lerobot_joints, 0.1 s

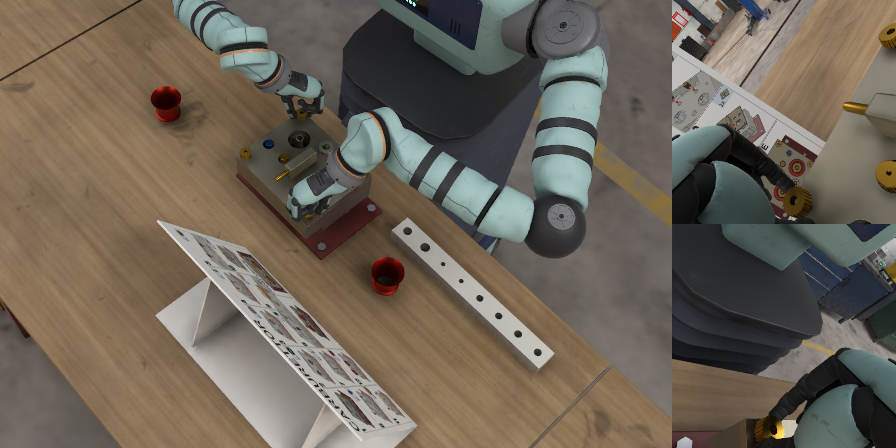R joints 54 42 -38 119 139 -116 -16, 333 -83 924, 0 0 -100, -68 73 0, 7, tips 11 24 105, 14 51 105, 6 37 63. L joints 73 50 -62 120 73 -90 88, 478 58 921, 0 0 -100, -91 42 0, 13, tips 12 -21 104, 13 -58 105, 5 -36 62. Torso joints 220. Base. Camera 1057 512 2143, -42 -29 -86, -65 76 6
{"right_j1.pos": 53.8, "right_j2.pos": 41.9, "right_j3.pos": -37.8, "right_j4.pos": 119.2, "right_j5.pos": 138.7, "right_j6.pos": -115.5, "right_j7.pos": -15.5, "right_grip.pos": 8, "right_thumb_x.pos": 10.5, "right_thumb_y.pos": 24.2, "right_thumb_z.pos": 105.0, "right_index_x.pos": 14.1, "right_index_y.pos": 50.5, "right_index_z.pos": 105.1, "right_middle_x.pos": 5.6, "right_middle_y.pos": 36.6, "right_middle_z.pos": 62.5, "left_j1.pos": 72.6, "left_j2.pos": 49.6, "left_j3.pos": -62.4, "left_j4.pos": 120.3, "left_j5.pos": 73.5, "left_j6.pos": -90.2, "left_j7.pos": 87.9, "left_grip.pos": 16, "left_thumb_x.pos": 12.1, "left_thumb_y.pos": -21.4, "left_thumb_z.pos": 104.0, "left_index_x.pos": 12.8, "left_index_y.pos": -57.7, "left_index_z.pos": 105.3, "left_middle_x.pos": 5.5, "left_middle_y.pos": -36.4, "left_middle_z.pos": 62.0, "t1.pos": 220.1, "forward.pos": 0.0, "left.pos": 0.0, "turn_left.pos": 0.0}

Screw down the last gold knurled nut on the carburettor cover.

{"right_j1.pos": 53.8, "right_j2.pos": 41.9, "right_j3.pos": -37.8, "right_j4.pos": 119.3, "right_j5.pos": 138.7, "right_j6.pos": -115.5, "right_j7.pos": -15.5, "right_grip.pos": 10, "right_thumb_x.pos": 14.0, "right_thumb_y.pos": 21.7, "right_thumb_z.pos": 104.5, "right_index_x.pos": 12.2, "right_index_y.pos": 55.0, "right_index_z.pos": 105.1, "right_middle_x.pos": 5.6, "right_middle_y.pos": 36.5, "right_middle_z.pos": 62.5, "left_j1.pos": 72.6, "left_j2.pos": 49.6, "left_j3.pos": -62.4, "left_j4.pos": 120.3, "left_j5.pos": 73.5, "left_j6.pos": -90.2, "left_j7.pos": 87.9, "left_grip.pos": 16, "left_thumb_x.pos": 12.0, "left_thumb_y.pos": -21.3, "left_thumb_z.pos": 104.5, "left_index_x.pos": 12.5, "left_index_y.pos": -57.3, "left_index_z.pos": 105.3, "left_middle_x.pos": 5.4, "left_middle_y.pos": -36.3, "left_middle_z.pos": 61.9, "t1.pos": 220.1, "forward.pos": 0.1, "left.pos": 0.0, "turn_left.pos": 0.0}
